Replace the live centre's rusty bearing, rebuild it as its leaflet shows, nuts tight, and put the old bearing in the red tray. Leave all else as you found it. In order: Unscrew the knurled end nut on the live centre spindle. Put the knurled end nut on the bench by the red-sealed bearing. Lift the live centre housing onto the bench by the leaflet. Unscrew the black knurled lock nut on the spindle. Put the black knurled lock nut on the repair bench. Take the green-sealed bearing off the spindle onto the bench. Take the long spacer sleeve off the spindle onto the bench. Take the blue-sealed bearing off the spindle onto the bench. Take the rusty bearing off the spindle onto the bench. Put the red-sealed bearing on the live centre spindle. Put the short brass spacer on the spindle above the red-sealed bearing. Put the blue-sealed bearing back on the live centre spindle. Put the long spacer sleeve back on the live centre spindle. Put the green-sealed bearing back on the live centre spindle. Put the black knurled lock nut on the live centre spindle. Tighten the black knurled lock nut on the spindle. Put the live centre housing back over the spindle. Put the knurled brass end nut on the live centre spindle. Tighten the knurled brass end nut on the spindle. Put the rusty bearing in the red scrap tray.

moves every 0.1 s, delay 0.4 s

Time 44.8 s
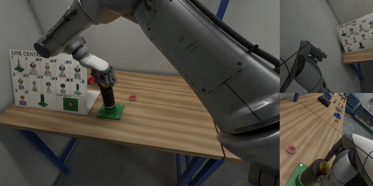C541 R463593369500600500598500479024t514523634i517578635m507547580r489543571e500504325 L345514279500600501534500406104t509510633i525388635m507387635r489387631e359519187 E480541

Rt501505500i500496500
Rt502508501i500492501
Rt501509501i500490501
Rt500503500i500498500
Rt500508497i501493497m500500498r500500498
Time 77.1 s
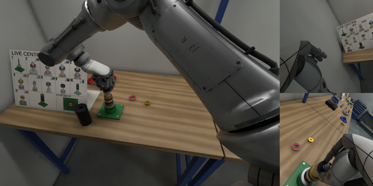C541 R463598369500600499600500493015t515529634i517571635m507549568r489545561e503507328 L345514279500600500534500406104t509510633i525388635m507387635r489387631e359519187 E480541

R502499498500467500500t504537484e509484496
R502499499500462501500t504537484
R502499499500457501500t504538484
R502499499500452501500t503537484e527479501
R502498499500448501500t504538484
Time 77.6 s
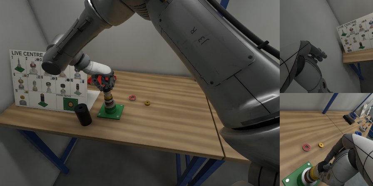C541 R463598369501600500594499535015t515529634i516571635m507549567r489547560e507500327 L345514279500600500534500406104t509510633i525388635m507387635r489387631e359519187 E480541

R502499499500446501500t504538484
R502499499500446501500t504538484e555502522
R502499499500446501500t504538484
R502499499499446502500t504537484e567521529
R502499499499446502500t504538483
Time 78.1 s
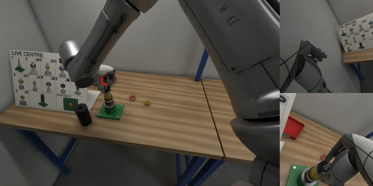C541 R463598370501600500535500594015t515529634i516571635m507549567r489547560e522491329 L345515279500600501534500406104t509510633i525388635m507387635r489387631e359519187 E480541

R503499499500446502500t503537484
R502499499500446501500t504538484e535508505
R502499500499446501500t503537484e512494496
R502499499499446501500t503537484
R501498500499448502500t503537484e466481487
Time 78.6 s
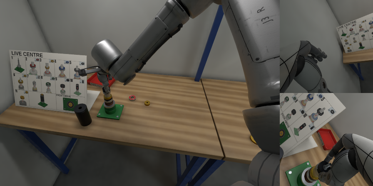C541 R462598369500600501444500583015t515529633i516571635m507549567r489547560e552498339 L345515279500600501534500406104t509510633i525388635m507387635r489387631e358520186 E480541

R500498500500453502500t503537484e469495495
R501498499499459500500t504539484e481513507
R502498499499461499500t504540483i508461481e491525515
R502498499499456500500t504540483e493537521
R501498499499450500500t504540483i508461481e491549525
